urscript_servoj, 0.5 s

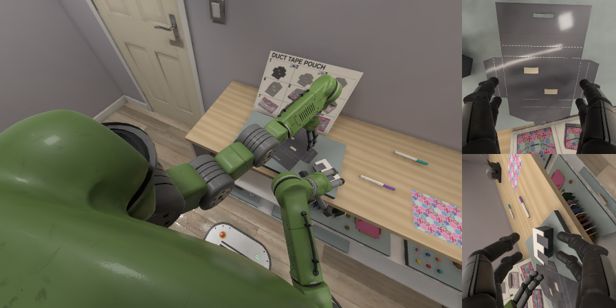R joints -40 -51 75 93 85 120 23, 437 -165 122, 63 -53 -57, -44 37 -82, 60, tips 18 -39 147, 18 37 147, -18 37 147, -18 -38 147. L joints -21 44 33 27 132 131 46, 637 -15 75, 0 0 -100, 30 96 0, 126, tips 18 74 147, 18 -74 147, -18 -74 147, -18 74 147. Torso joints 604. Base. Camera 93 33 656, 46 26 -85, 49 -87 0
servoj([-0.6958, -0.8984, 1.3017, 1.6233, 1.4820, 2.0892, 0.3928]) # right
rq_move(134) # right
set_thumb([0.018, -0.039, 0.147]) # right
set_index([0.018, 0.037, 0.147]) # right
set_middle([-0.018, 0.037, 0.147]) # right
set_ring([-0.018, -0.038, 0.147]) # right
servoj([-0.3670, 0.7731, 0.5733, 0.4712, 2.3069, 2.2850, 0.8064]) # left
rq_move(0) # left
set_thumb([0.018, 0.074, 0.147]) # left
set_index([0.018, -0.074, 0.147]) # left
set_middle([-0.018, -0.074, 0.147]) # left
set_ring([-0.018, 0.074, 0.147]) # left
set_torso([0.604])
set_base([0.000, 0.000, 0.0000])

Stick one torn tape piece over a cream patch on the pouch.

servoj([-0.6955, -0.8974, 1.3007, 1.6223, 1.4830, 2.0883, 0.3940]) # right
rq_move(133) # right
set_thumb([0.018, -0.038, 0.147]) # right
set_index([0.018, 0.038, 0.147]) # right
set_middle([-0.018, 0.038, 0.147]) # right
servoj([-0.3630, 0.7441, 0.5484, 0.5018, 2.3325, 2.2458, 0.8281]) # left
set_base([0.000, 0.000, 0.0001])
